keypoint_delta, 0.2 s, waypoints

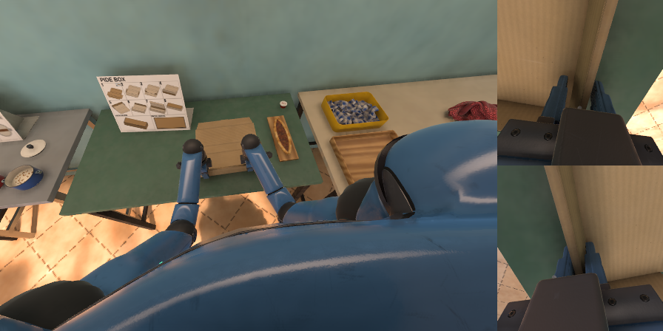R 7 773 409, 0 100 3, -16 -3 99, 17. L -219 769 374, 0 100 0, 16 0 -99, 36. Base. Camera 799, 0 88 48, 100 0 0

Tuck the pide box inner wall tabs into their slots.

R501504502499499500501501484 L514506504500500507502500492 B500500500
